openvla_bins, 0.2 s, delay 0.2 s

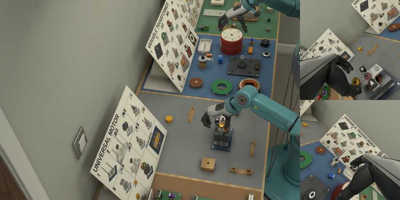R 391 -332 1969, 10 69 72, -96 -13 25, 96, tips 15 -12 123, 21 106 124, 4 106 125. L 265 98 1664, 10 69 72, 96 12 -24, 51, tips 16 -10 125, 24 -76 125, 6 -77 126. Base. Camera 2280, -10 -69 -72

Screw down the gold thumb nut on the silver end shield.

128 128 128 128 128 128 255 128 128 128 128 128 128 128 128 128 121 126 131 128 128 128 106 128 126 128 128 128 128 128 128 128 128 128 128
